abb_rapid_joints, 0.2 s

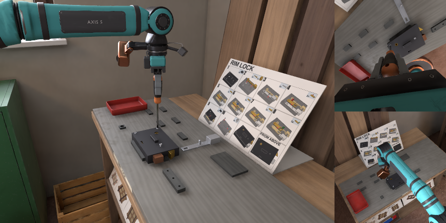R joints -3 9 82 0 89 -157, 754 36 206, 0 0 -100, -34 -94 0, 33. Camera 464 -708 478, 37 84 -41, 92 -40 0
MoveAbsJ [-3.0,9.5,81.8,-0.3,88.7,-157.3], vmax, fine, tool0;
g_MoveTo 32.8;

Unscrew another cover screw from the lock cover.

MoveAbsJ [-3.1,9.3,82.3,0.1,88.0,-163.6], vmax, fine, tool0;
g_MoveTo 23.2;
